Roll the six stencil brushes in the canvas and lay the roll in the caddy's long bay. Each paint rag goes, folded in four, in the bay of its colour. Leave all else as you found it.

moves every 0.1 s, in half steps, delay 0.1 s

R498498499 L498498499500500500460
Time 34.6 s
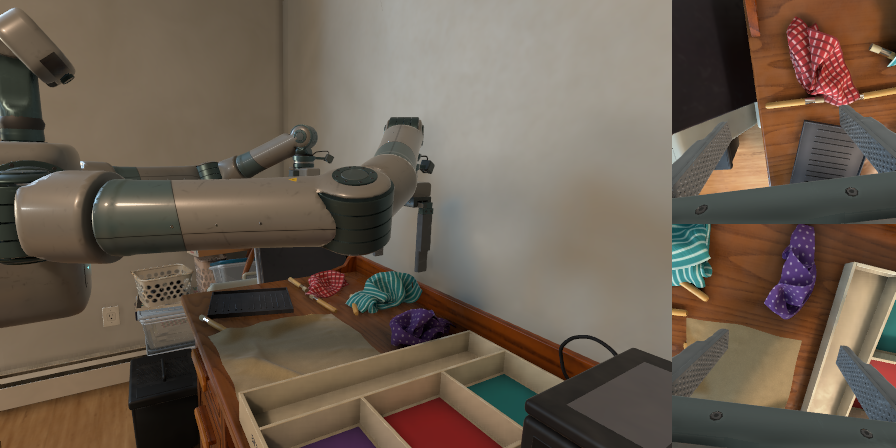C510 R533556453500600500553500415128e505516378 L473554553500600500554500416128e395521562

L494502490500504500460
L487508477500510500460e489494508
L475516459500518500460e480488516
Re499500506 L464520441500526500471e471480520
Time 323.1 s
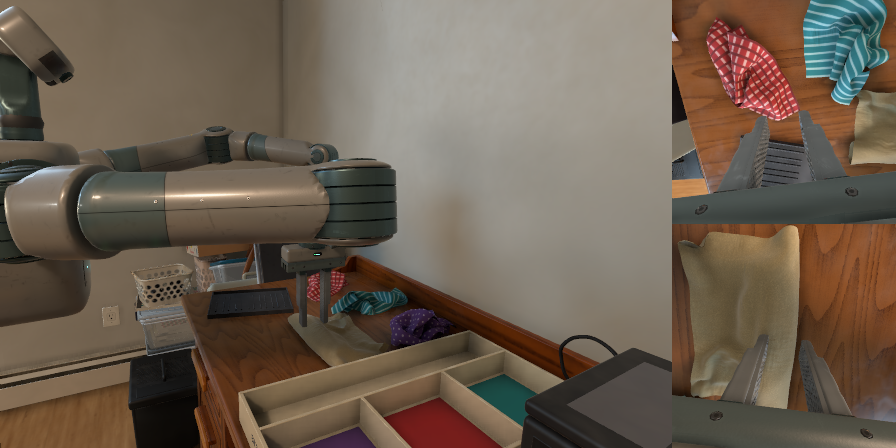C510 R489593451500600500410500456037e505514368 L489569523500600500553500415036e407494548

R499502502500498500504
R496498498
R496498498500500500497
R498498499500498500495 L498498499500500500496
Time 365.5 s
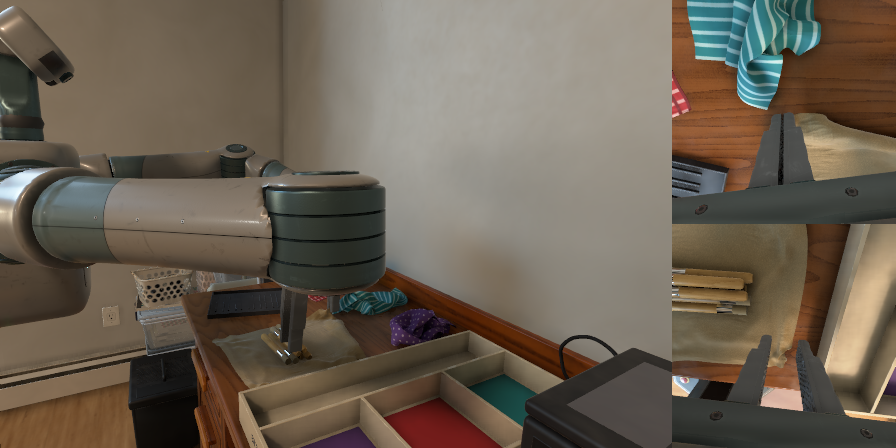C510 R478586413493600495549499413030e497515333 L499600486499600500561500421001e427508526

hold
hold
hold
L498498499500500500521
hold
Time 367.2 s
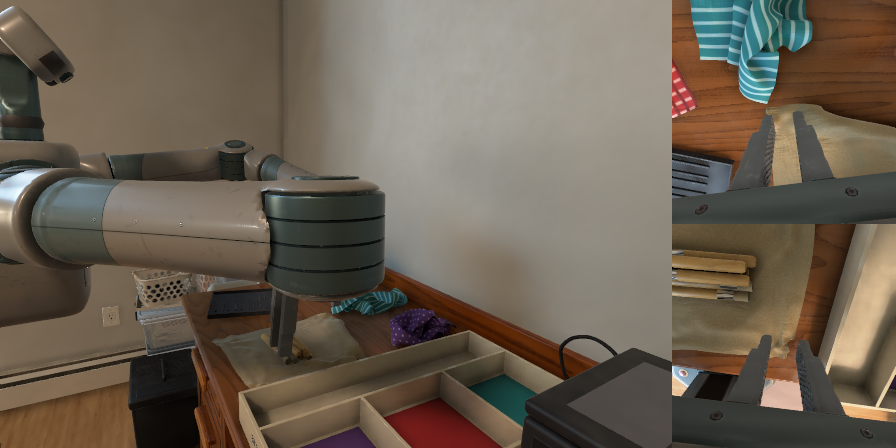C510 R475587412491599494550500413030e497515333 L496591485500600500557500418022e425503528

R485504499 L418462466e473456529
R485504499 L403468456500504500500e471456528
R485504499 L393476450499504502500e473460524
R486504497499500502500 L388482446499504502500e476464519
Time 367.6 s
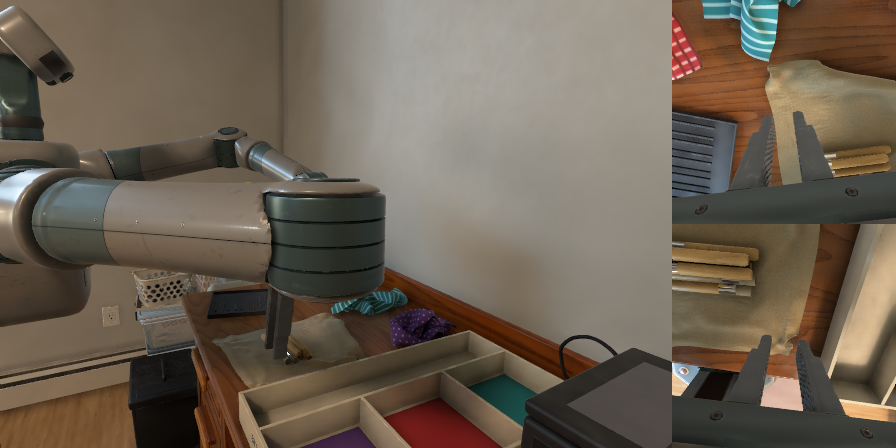C510 R473588412491599494550500413030e497516333 L483586479501600500555500417022e421496532

R486504497 L394492444498504504500e485476510
R486504497 L400498445498504504500e491482504
R486504497 L407506445498504504500e497486496
R485506499497500501500 L411510442496504503500
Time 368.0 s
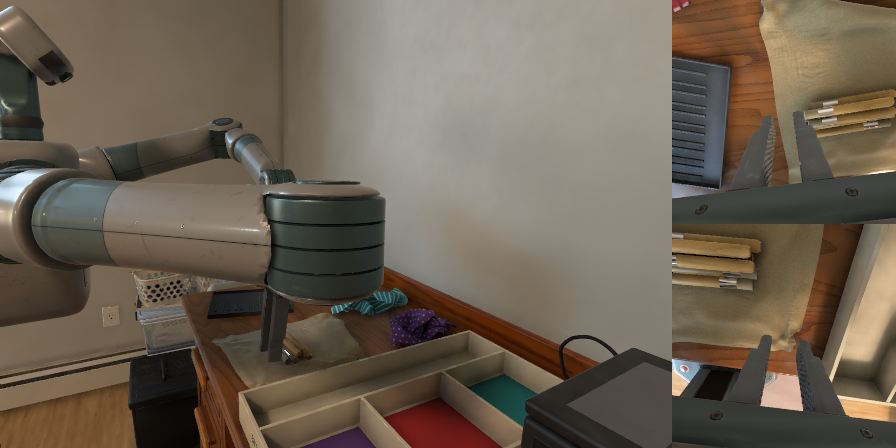C510 R471589411490599494550500413030e497517333 L462585468500600500553500415022e417488534

R485506499 L411514442498504504500
R487504499 L413518446497504505500
R487504499 L420520451
R489502499499500502500 L429522454496502503500
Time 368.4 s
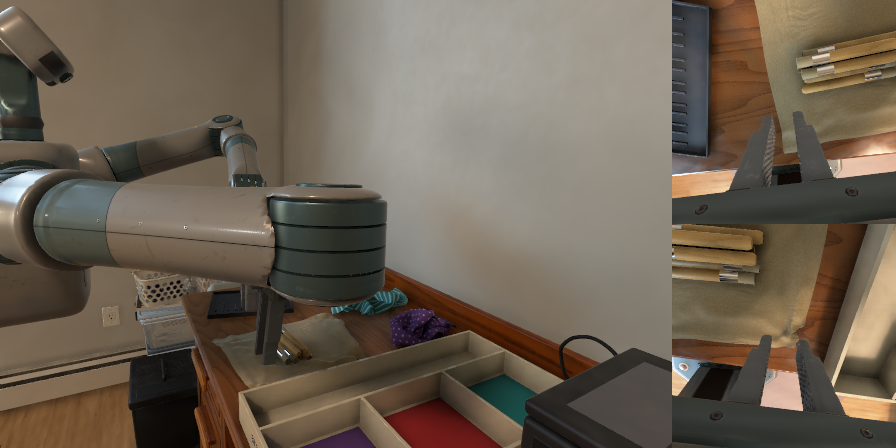C510 R468590411489599493550499413030e498517335 L447588458498600499551500414022e419488531

R489502499 L443520462
L458516472499502502500e512504486
L476508485
R497500501 L489502494
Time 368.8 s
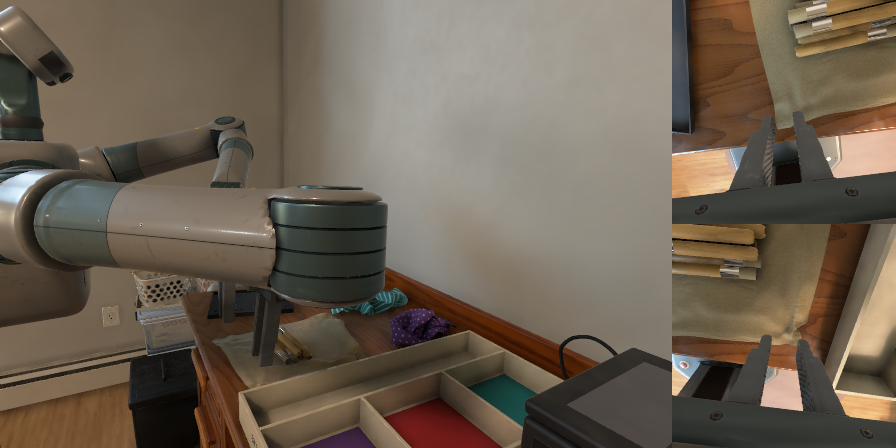C510 R467591411488599492550499413030e498518335 L439591452497600498550500413022e421488528

L496500500
hold
hold
R489504496501502498506 L492506493499504502514
R480512491501504498500 L487514486497506501500
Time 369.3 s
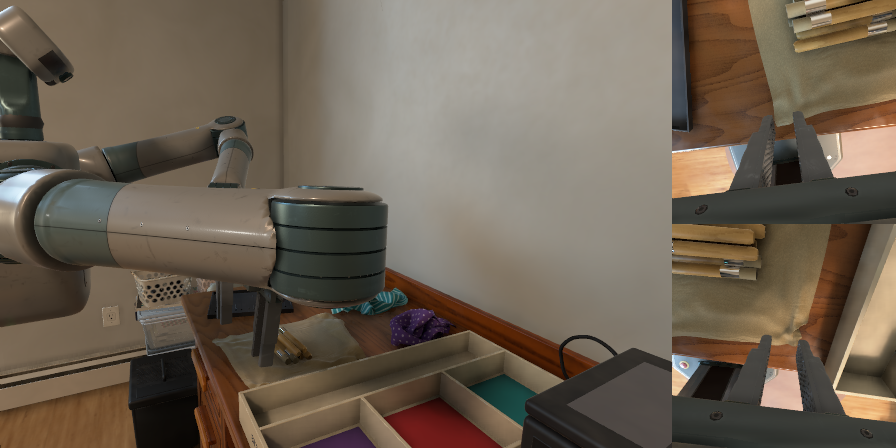C510 R467591411489599492550499413034e498518335 L438591452497600498550500413024e422489527

R473522487501506498500 L483524481496510503500
R473532487501508498500 L483532481496512503500
R479540493501508498500 L485540485498512504500
R489542496 L491542491498510504500
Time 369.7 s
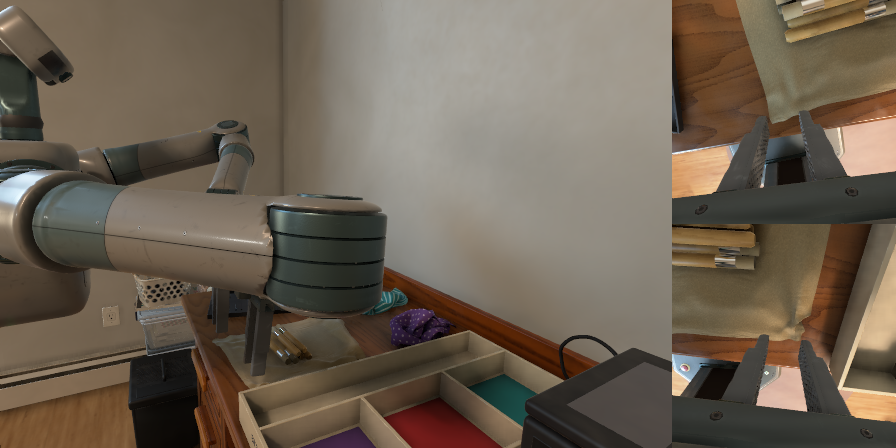C510 R463596409489599493546499411036e497521334 L436596448495600496544499410036e424494526

R494536499 L496534495
R496528500e501508503 L497526501
R497516501e501500503 L497514501
L497506501
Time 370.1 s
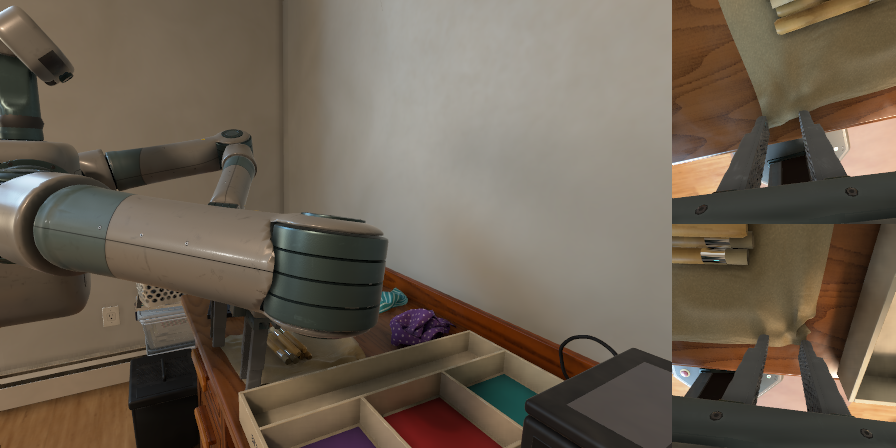C510 R462602408489599494545499411036e498524334 L435602448493600496541499409036e426498525

hold
hold
L497500501
R497502501 L497502501
R496504500 L497504501
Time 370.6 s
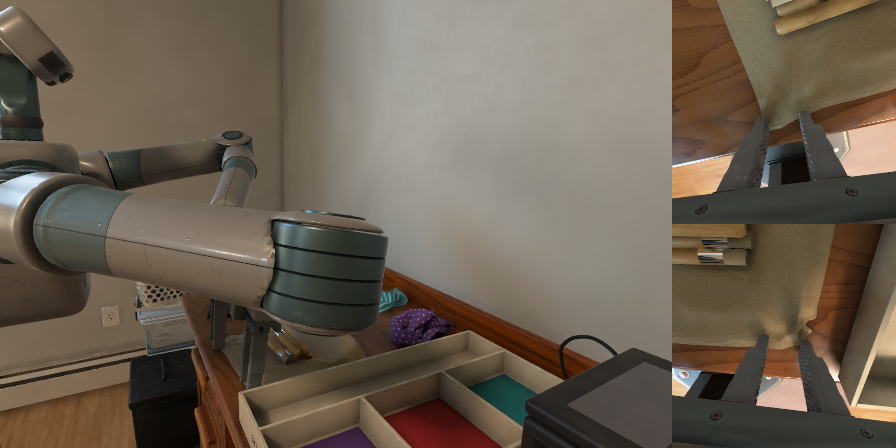C510 R462603408490599494545499411036e497524334 L435603448493600496541499409036e426499525

R496506500 L498506499
L498506499
L497508501
L497506501498500499497
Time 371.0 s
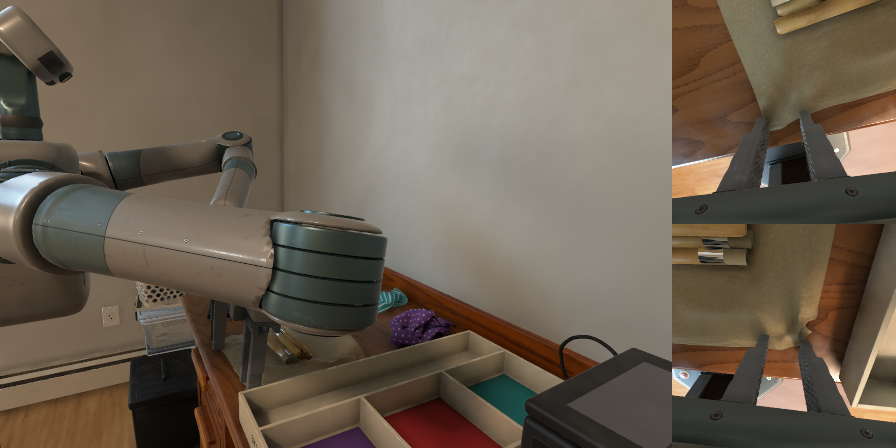C510 R462603408490599494545499411036e497524334 L435603448493600496541499409036e426499525

L497506501498500499490
L498504499498500499505
R498504499 L498504499500500500509
hold
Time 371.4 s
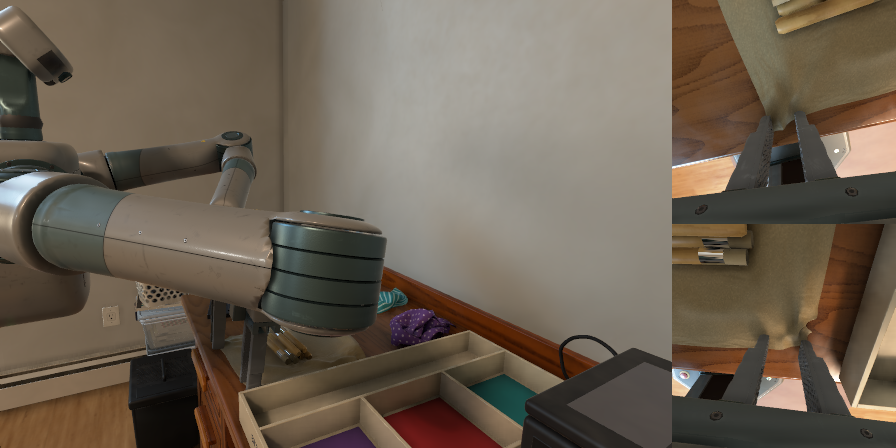C510 R462603408490599494545499411036e497524334 L435603448494600496541499409037e426499525

R498504499498502499500
hold
hold
hold
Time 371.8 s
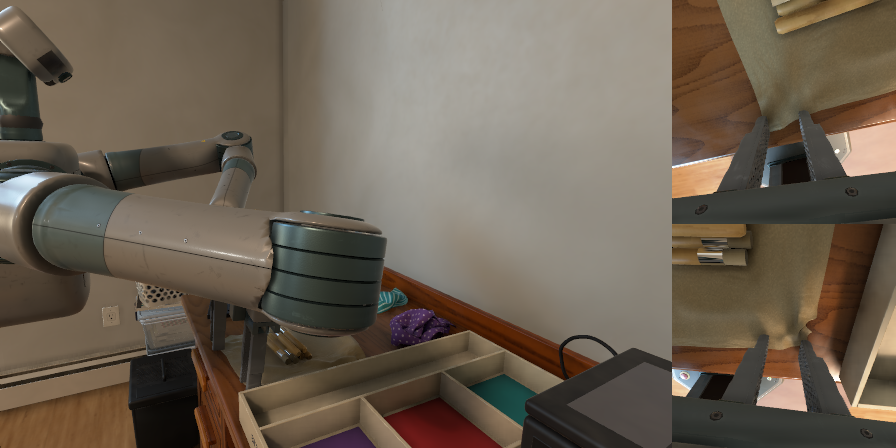C510 R462603408490599494544499410036e497524334 L435603448494600497541500409036e426499525

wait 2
R497504501500500500490 L498504499498500499490
R496504503500500500490 L498504499498500499490
R496504503498500499490 L499504497497500501490
R496504503497500501490 L500504496499500502490
R496504503497500501490 L500504496500500500490
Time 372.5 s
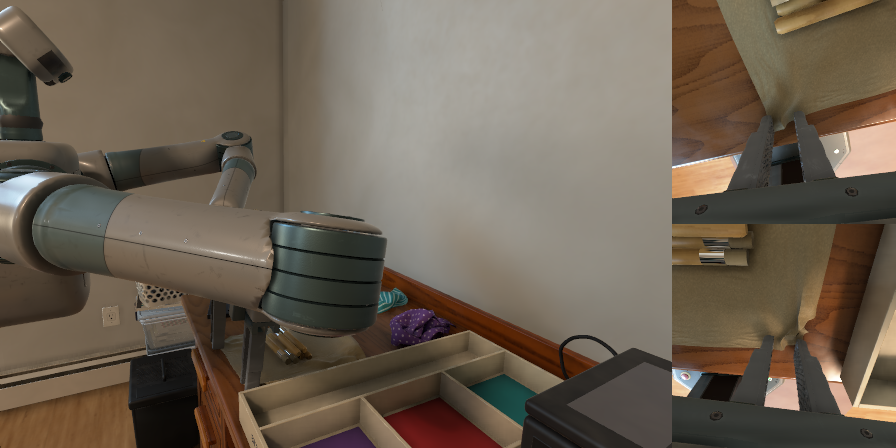C510 R462603409490599494544499410016e498524335 L435603447494600496541499409016e426499525

R497504501500500500492 L499506497500500500492
R497504501500500500493 L498504499498500499492
hold
R498504499498500499495 L496504503500500500495
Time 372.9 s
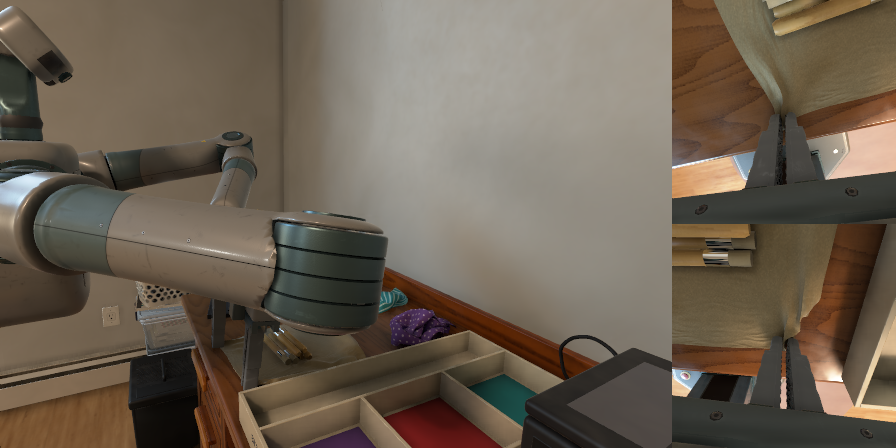C510 R462603409490599494544499410006e498524335 L436603447494600496541499409005e426499524

hold
hold
R498500499501494503500 L495498504496502503500
R498494499502488505500 L498490504493504505500
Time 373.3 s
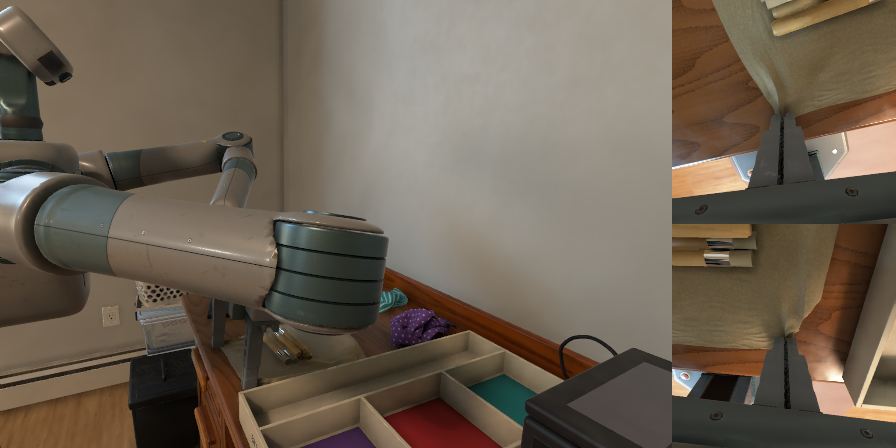C510 R462603409490599494545499410002e498524335 L436603447494600496541498409002e426499525

R500482500503480511500 L502480505487508507500
R502472501506474515500 L504468509484510509500
R504464505507470517500 L506462510479516509500
R506462506507466517500 L509460509479522509500
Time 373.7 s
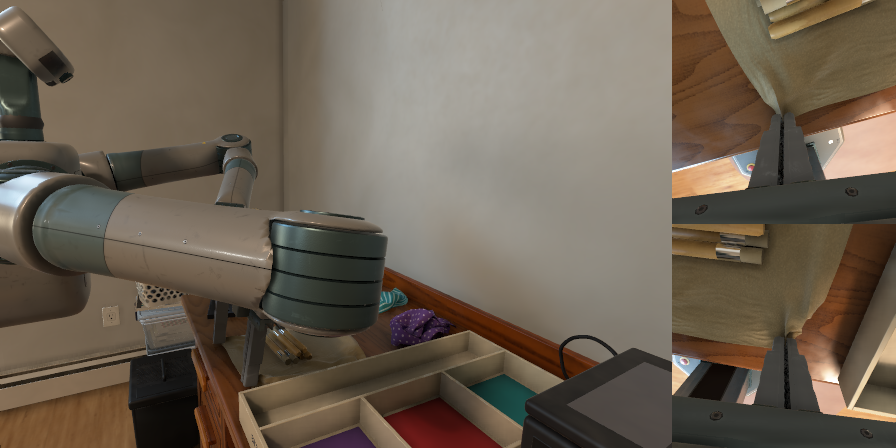C510 R462600410483599496556506417002e497522332 L437599447490599487536492407002e422501533

R511460508504466518500 L510460510481526510500
R515460510501466519500 L514460512484528509500
R518460512498468520500 L517462514484530509500
R519462515497468519500 L519464515484530509500
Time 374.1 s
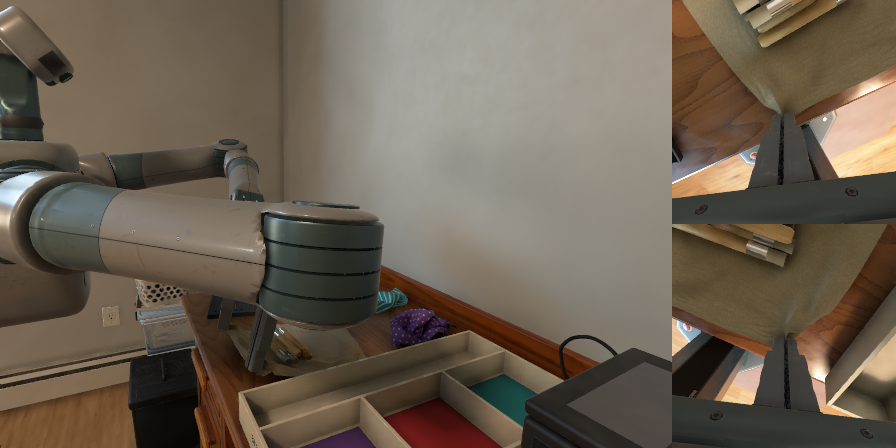C510 R464593411473596493571515431002e497520333 L440592449481596478521482404002e418505539

R523464517498472517500e514486537 L523468517484526509500e496518507
R524466518499476515500e515486535 L524468518484522507500e495516509
R527466517499480515500 L525470521484520507500e500524504
R529470518498482517500 L527474522486520508500e504528502
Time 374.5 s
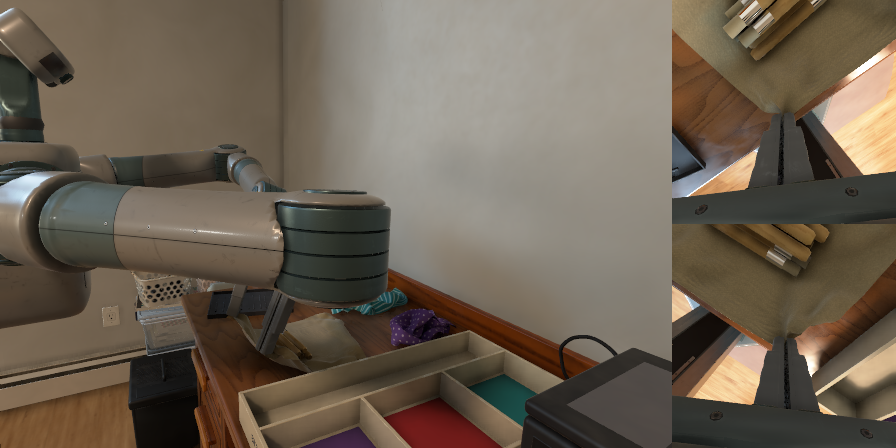C510 R468587414465593488579522442002e499518338 L444587452472592472508474404002e417507540

R531478519498484517500 L529482523486518508500e506530497
R532484520497486514500 L531486522486514508500e509526491
R532488520495490513500 L532490520489512508500
R534488521493494512500 L536490522489510508500
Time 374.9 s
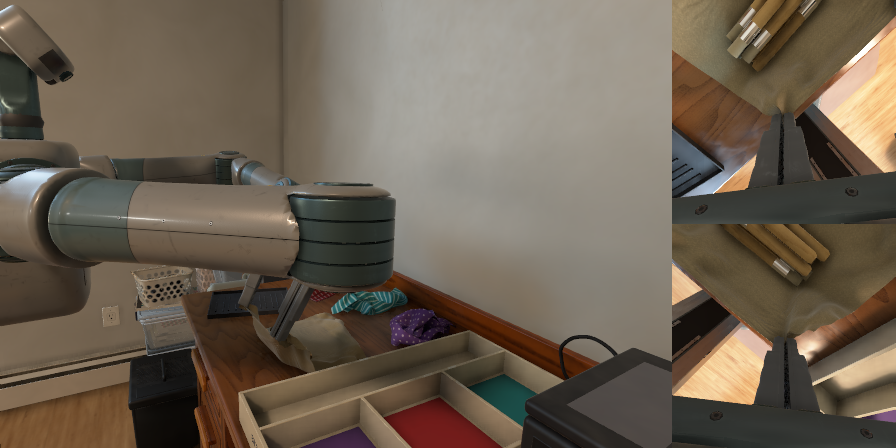C510 R475583418455588482581531451002e502518347 L450583456463587467499464407002e418513540

R533492523492498511500 L533492523491508509500
R533496523492500511500 L532496524491506509500
R535500524492500510500 L532500524492506507500
R536504522493498508500 L535504524493504508500
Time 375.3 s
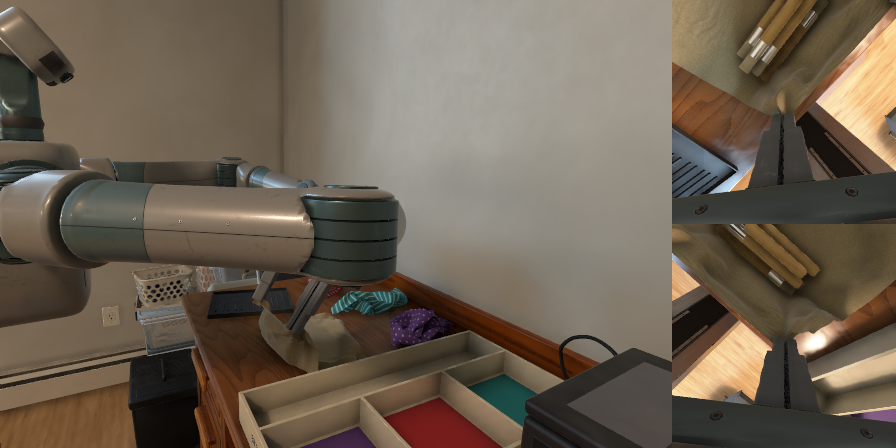C510 R482581422448582477579536450002e503520355 L457582460457582463496458410002e420517537

R536508522494498506500 L535508524495502509500
R534514521494500506500 L532512524496500507500
R530518521497500505500e505508544 L530518524497500505500
R528520520497498505500 L529522523497500505500e514520474
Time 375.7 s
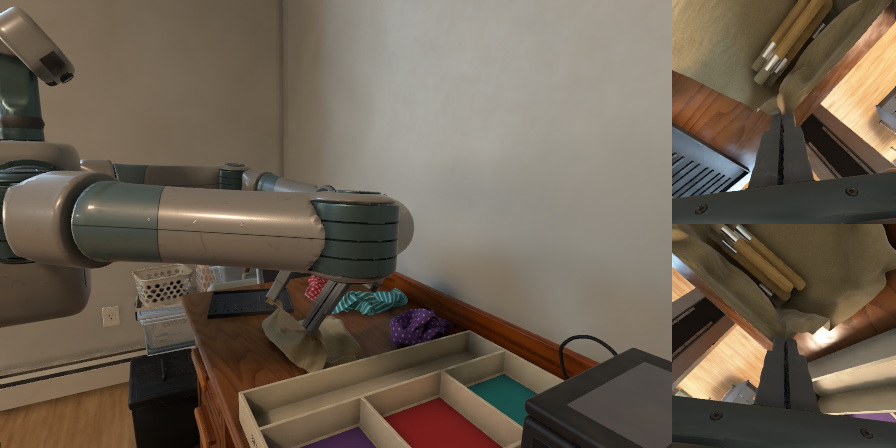C510 R489583426444579474577538449002e505522363 L464584464452578460498454411002e423522534

R528524520e503514545 L527526522
R529528518497500501500 L525528521499500502500
R524538515 L520536518
R520536513500500500500 L516536516
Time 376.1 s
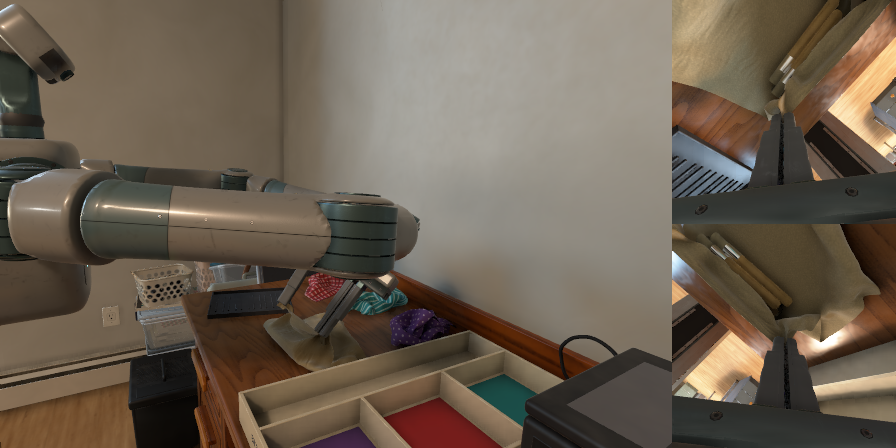C510 R494588430442577473576540449002e505525369 L469589468450576459499452412002e426525529

R515536510 L511536513
R511532506 L507534508
R505526503 L503528506
R502520501 L500522504
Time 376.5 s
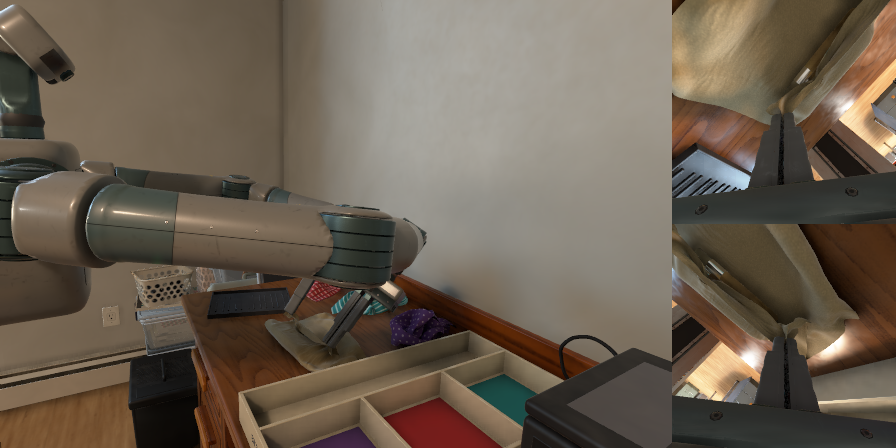C510 R497595432441576473576540449002e505528372 L472595470450576459499452412002e427529527

R500512500
L497506501
hold
hold
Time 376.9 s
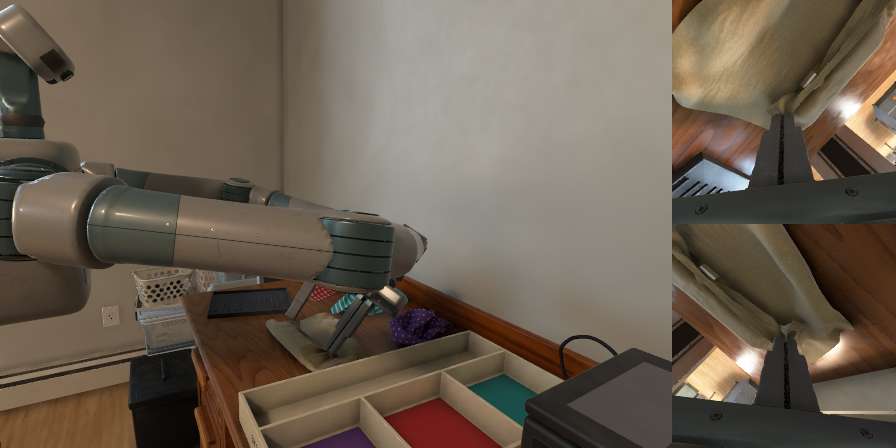C510 R497597432442577473576540449002e505529373 L472597470450576459499452412002e427531526

hold
hold
hold
L496498503
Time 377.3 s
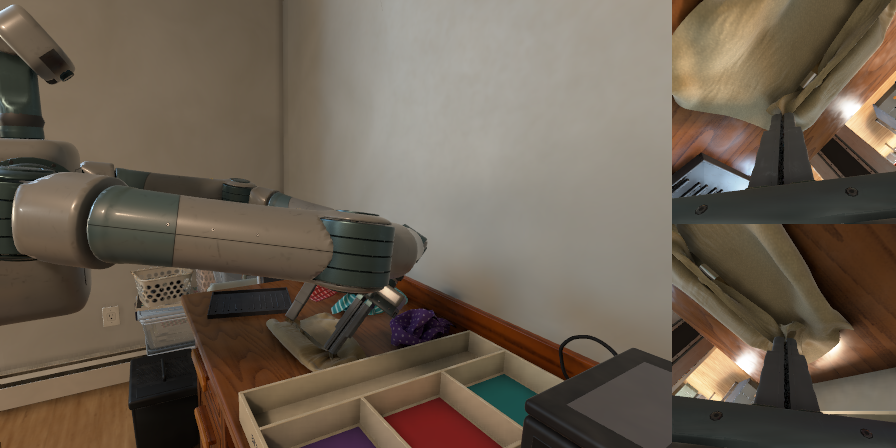C510 R497597432442577473576540449002e505529373 L472597470450576459499452412002e427531526

R498498499498500499520 L496498503500500500520
hold
hold
hold
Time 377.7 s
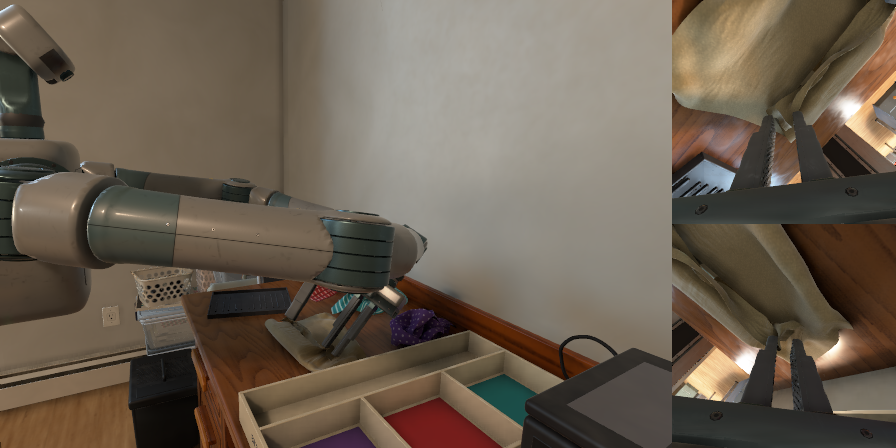C510 R498597432442577473576540449022e505529373 L472597470450576459499452412022e427531527

hold
hold
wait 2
R505488503500502496500 L503488506504498500500
R513476505500506491500 L508476514508494498500
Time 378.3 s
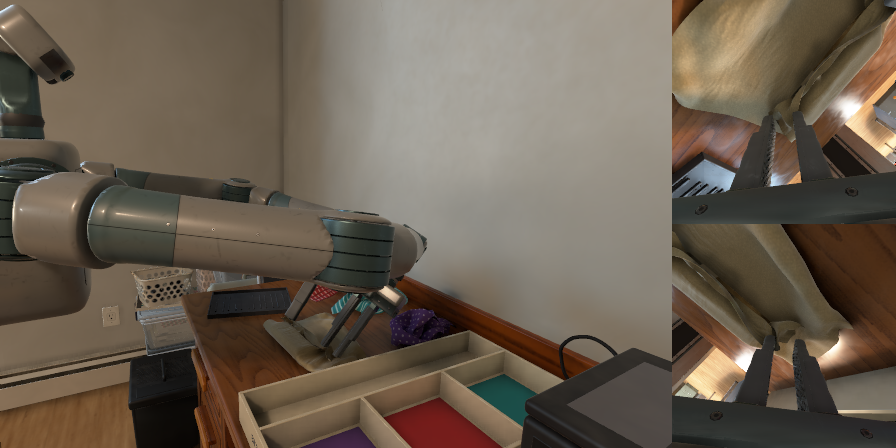C510 R498597432442577473576539448022e505529373 L473597470450577459499453412022e427530526

R523466508499512486500 L515466522515486494500
R526466510498518478500 L516464529521482491500e492450518
R528468511499520472500 L518468533525478488500
R527472508501522469500 L520472534528476486500
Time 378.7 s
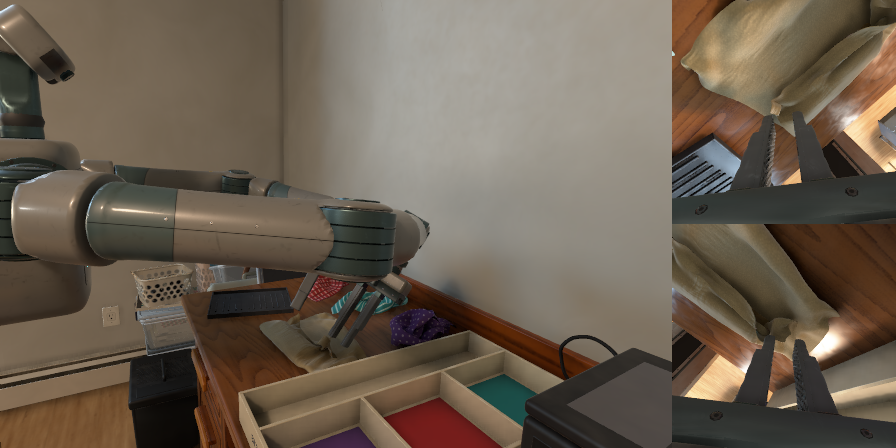C510 R503591434450584477575529441022e505523371 L476591475458583464506463407022e425522530

R524476506503524465500 L521478532529474484500
R522480505503524465500e497464464 L521478528530474482500
R520482504503524465500e497464469 L521484525530474482500
R517486502505524466500 L521488523529474484500e496452500
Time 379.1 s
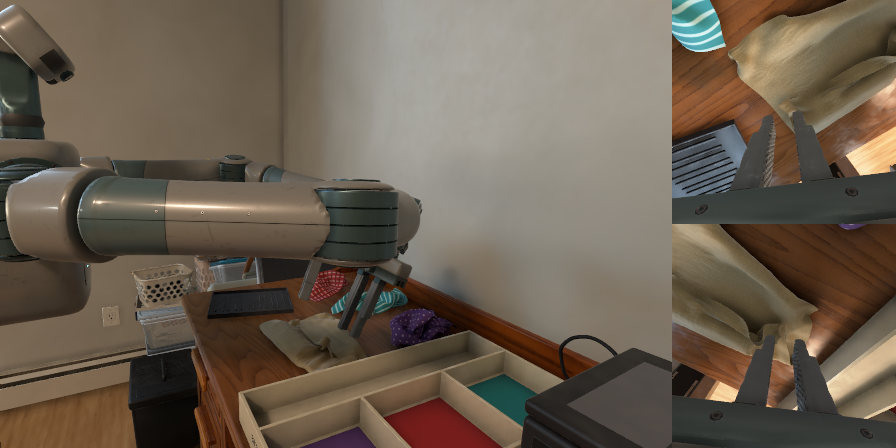C510 R508588435467593485570514430022e505516364 L480588480472593475520480404022e423512534

R514492503506526469500 L522494521527472483500
R513496501507528470500 L524496518524470481500
R511500501506530472500 L524500515522470480500
R511500501508532473500 L525500516521470482500
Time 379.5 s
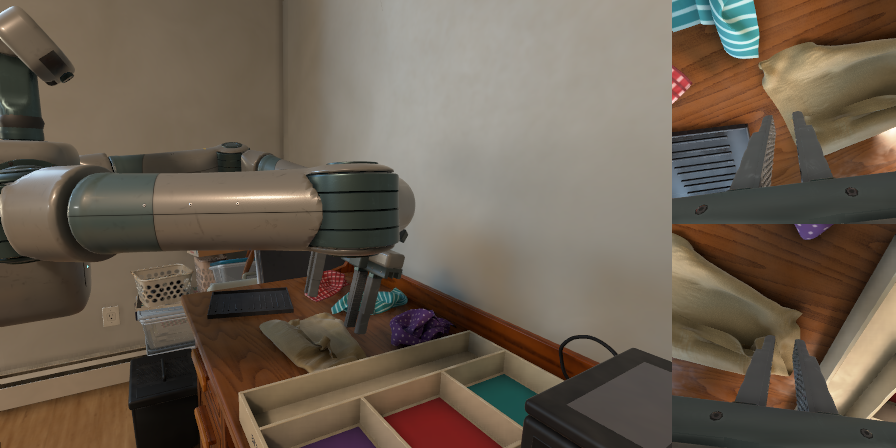C510 R510587435482598492560505420022e504513358 L484587484484598486534492406022e422506534

R507502499506530476500 L522502514520472484500
R505502498507526479500 L518504512518474485500
R503502499505518482500 L513502509514480487500
R500502500504514489500 L507502508510486490500
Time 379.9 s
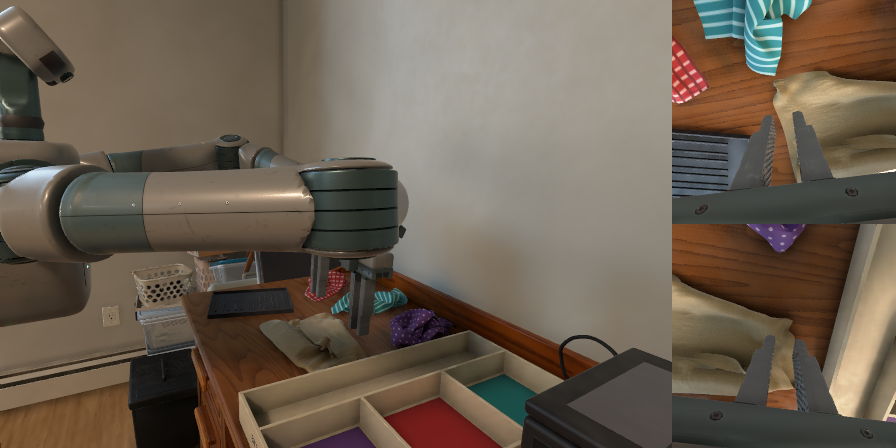C510 R512588435497600499544500410022e503512352 L489588486497600498550500414022e421500533

R497500501501508494500 L504500505506492494500
R497500501
hold
hold
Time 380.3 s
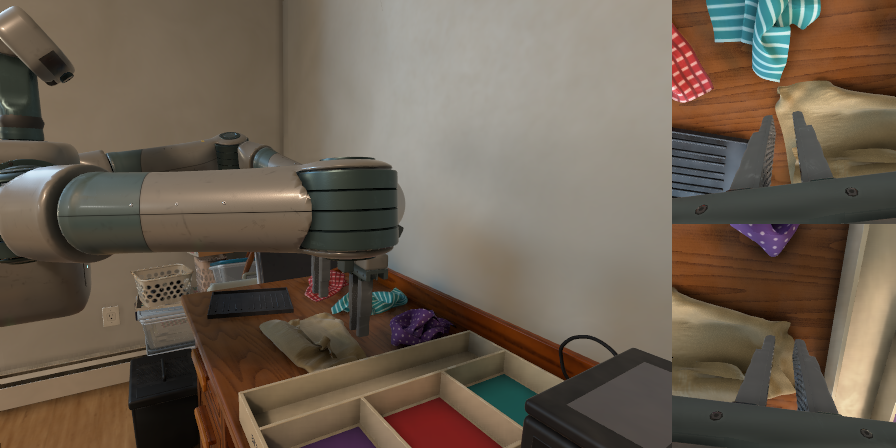C510 R512588435500600500541500409022e502512351 L490588487499600500554500416022e422499532

hold
R499506506500500500512 L504506500500502500512
R499514511500502500500 L513514498500506500500
R500524516501506498500 L523524496500508500500e520522477
R500532516501508498500 L527530497500510500500
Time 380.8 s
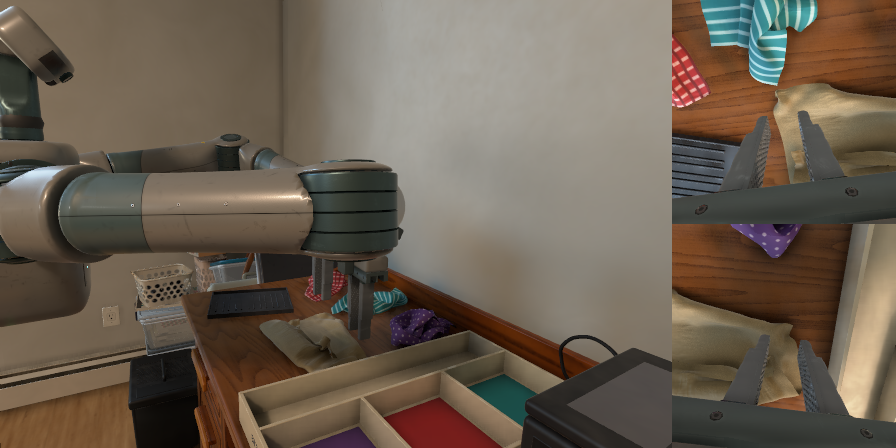C510 R513590436500600500540500408034e503513353 L492591486499600500551501414034e423501530

R499536515500508500500 L523534495501512498500
R497540510500508500500 L516538495499512497500
R497538505 L508538498
R496538503 L500540500500504500500
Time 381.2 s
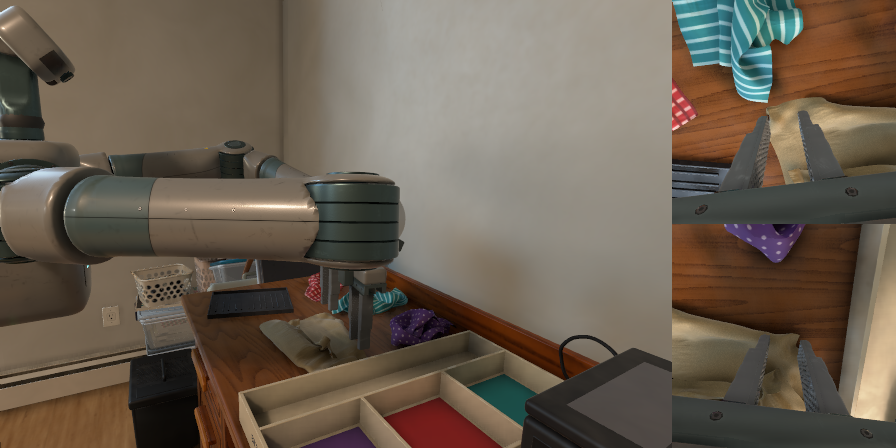C510 R513597438500600500536500407034e503516355 L496597486499600500545500411034e426505528

R497532501 L496534500500502500500
R498524499 L496528500
R498514499 L496516500
hold
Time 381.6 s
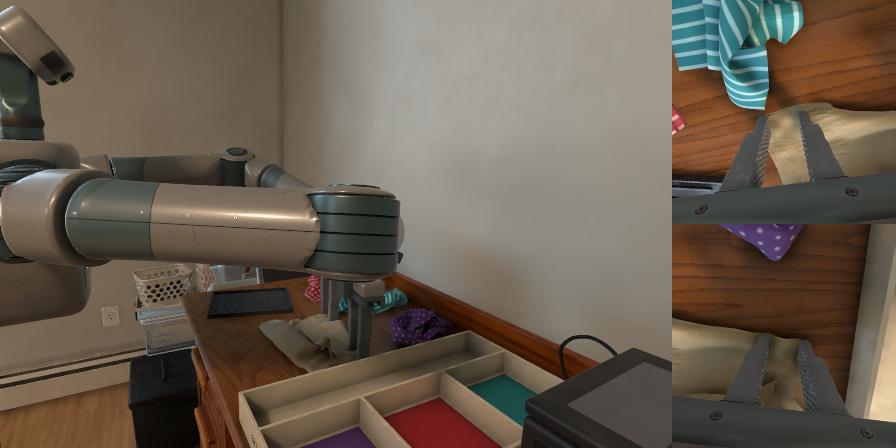C510 R513603438500600500535500406034e504520355 L496603486499600500544500410034e426510527

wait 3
R497500501 L498500499
R497502501 L498502499
R497506501 L497506501
R497508501 L497508501
hold
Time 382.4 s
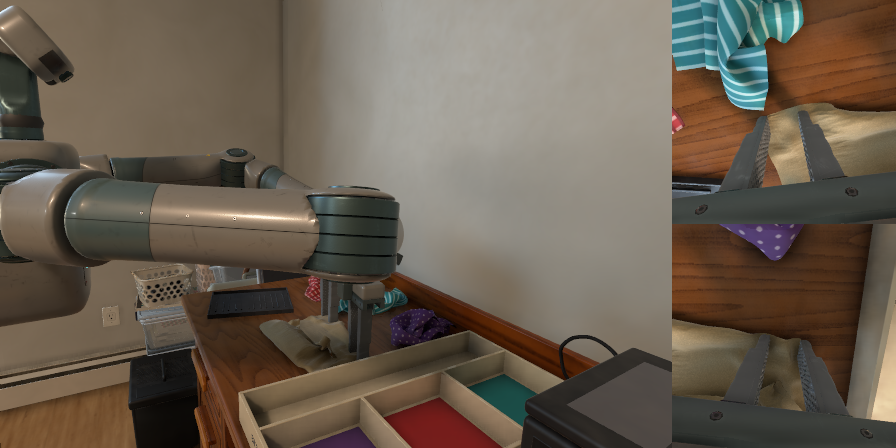C510 R513603438500600500535500406034e504520355 L496603486499600500544500410034e426510527

R498506499
hold
L497506501
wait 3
R497506501500500500490 L497506501500500500490
R497506501500500500490 L498506499500500500490
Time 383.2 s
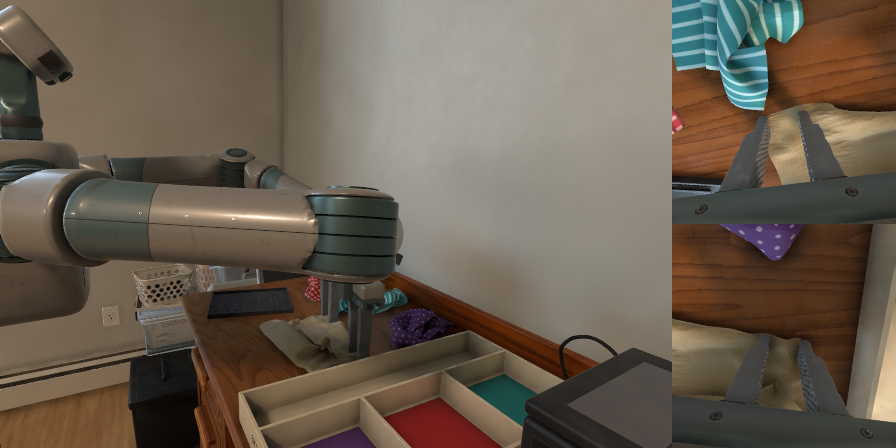C510 R513603438500600500535500406027e504520355 L496604486499600500544501410024e427511527

R496506503500500500490 L499506497498500499490
R496506503500500500490 L500506496498500499490
R496506503500500500492 L499506497498500499493
R496506503500500500493 L499506497500500500493
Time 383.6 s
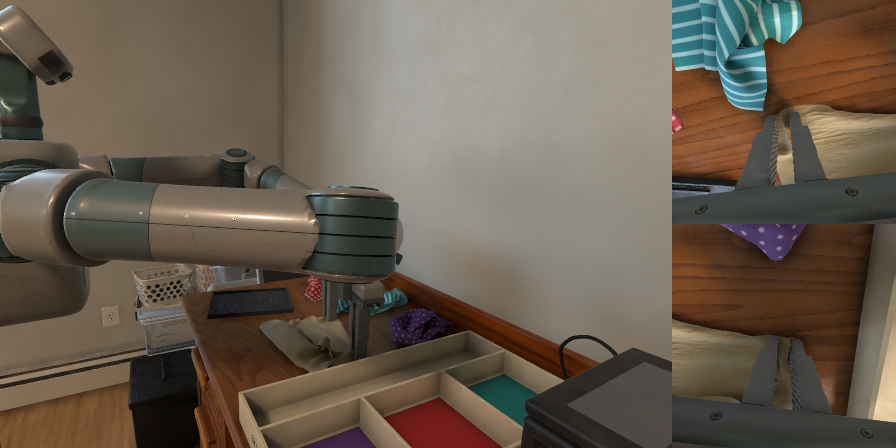C510 R513603439500600500535500406010e504520356 L496603485500600500544500410014e427511527

R497506501498500499495 L498506499500500500493
hold
hold
hold
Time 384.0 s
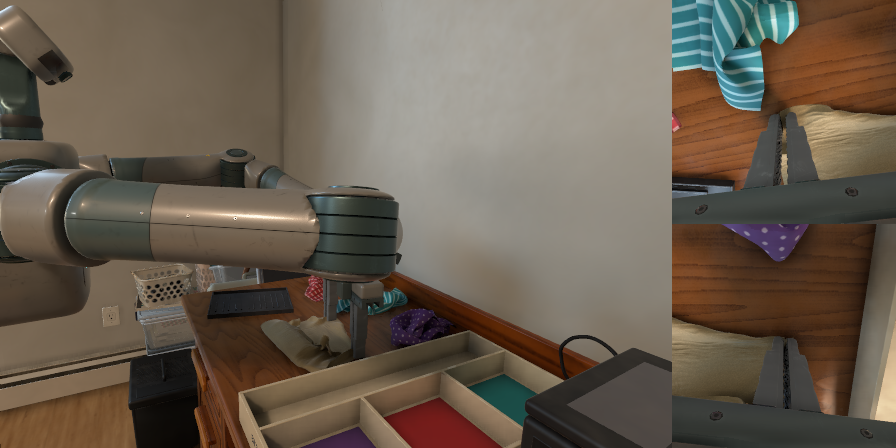C510 R512603439501600500535500406003e504520356 L496603485500600500544500410007e427511527

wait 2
R496502498501502503500 L495500502498498499500
R495496497503506504500 L495492502497494496500
R493490496505510503500 L492480502497488494500
R489482496507512504500 L490466501496484491495
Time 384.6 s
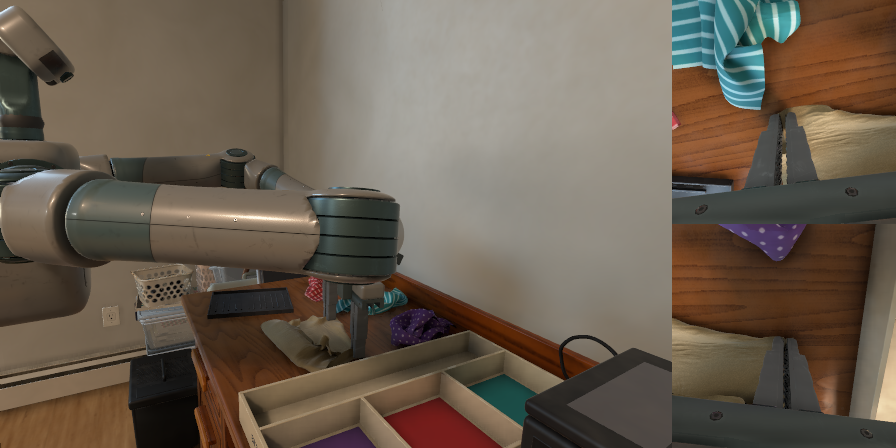C510 R512603439499600501533501406003e504520356 L496603485501600499547498412005e426510528

R486476497510514503500 L486458497494480490500
R487474495511516506500 L484456496494478490500
R488474493507514504500 L482456495494476490500
R486474492505514503500 L483456493496476491500
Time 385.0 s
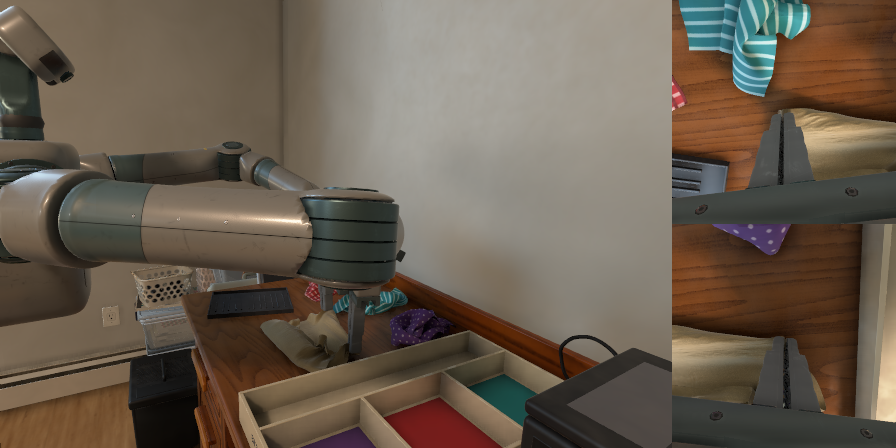C510 R510599438496600508523509403003e502519349 L494595484509600496559491419002e421504534

R483474493504512500500 L478458490497476494500e485462510
R482476492503512499500 L474458488498474495500
R482478490502512501500 L471460486498474495500
R482480488502512501500 L468462487498476495500
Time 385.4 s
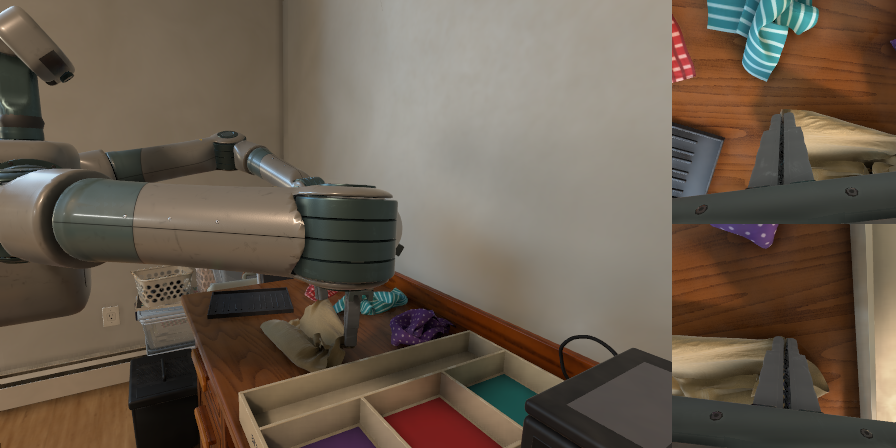C510 R507594437497599511515511402003e501518346 L490587481514599496570487430002e418496536

R481480489502512501500 L468466487498476495500
R481480489502512501500 L469470485500476496500
R479480488500512500500 L468472483501478494500
R477480487501512498500 L467474482501480494500
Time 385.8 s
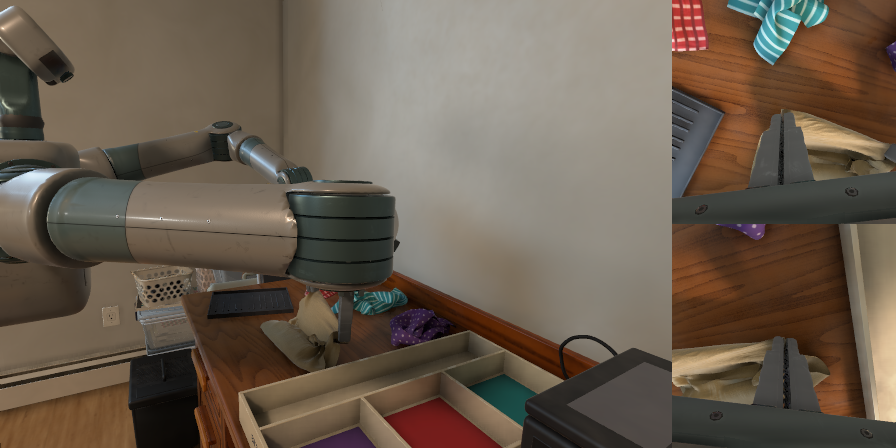C510 R504592435497599512509512401003e501517343 L485582479518598498578484440002e416491537

R476482489501510498500 L464476483501480494500
R476484489501510498500 L462478482501480494500
R475486487500510500500 L461480479503482495500e495468488
R475488487500510500500 L460482478502482496500e497468485
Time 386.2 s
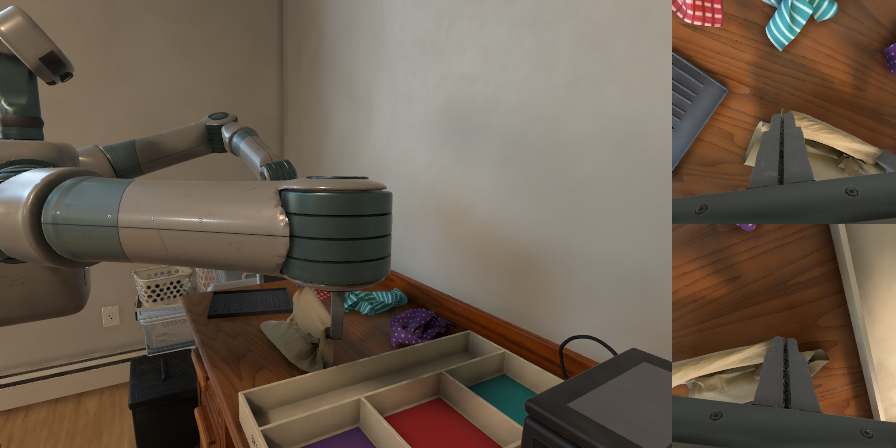C510 R500589433499599513502513401003e500516340 L479578475522597501585481450002e414485537

R475490487500508500500 L460486478502484496500e497470485
R475492487500506500500 L460488481501488494500
R477494487499504502500 L464490483503492495500
R479494488499504502500 L466492483502492496500
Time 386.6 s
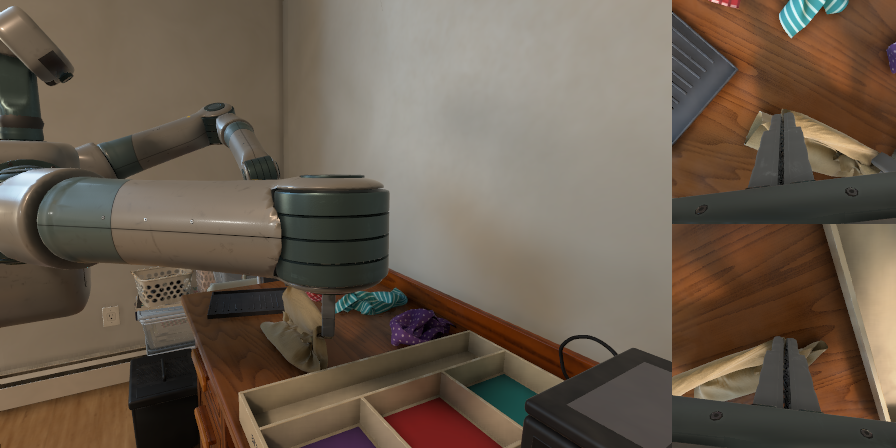C510 R496587431499599514497514401003e498515336 L472576471526597504588478458002e412478534

R482496490 L474494486
R488496493 L480496491501496498500
R493498496498502499500 L487496495
hold
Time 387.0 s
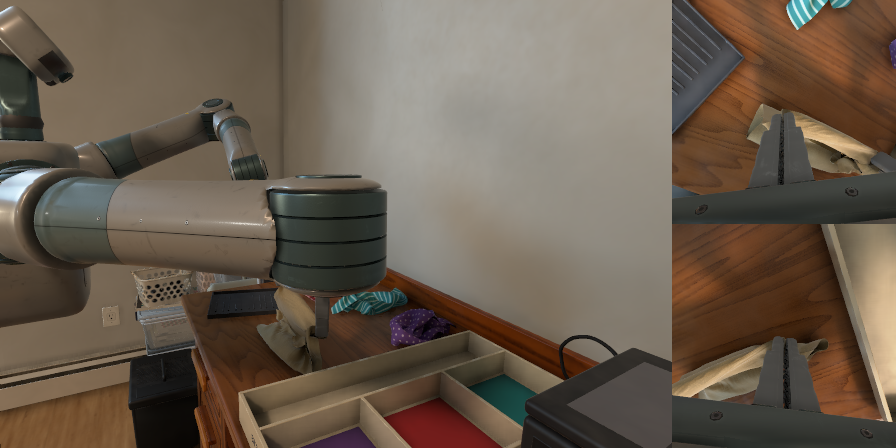C510 R494586429499599514495514401003e498515335 L468575468527596505589477460002e412476533

hold
hold
hold
hold
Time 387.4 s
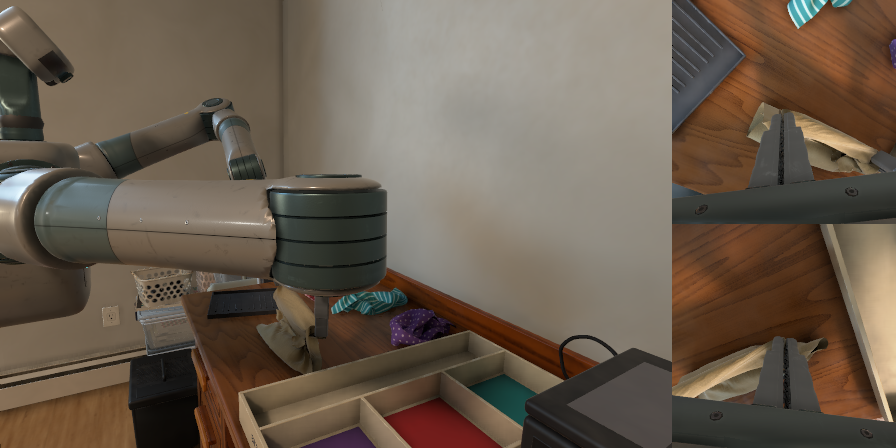C510 R494586429499599514495514401003e498515335 L468575468527596505589477460002e412476533

hold
hold
hold
hold
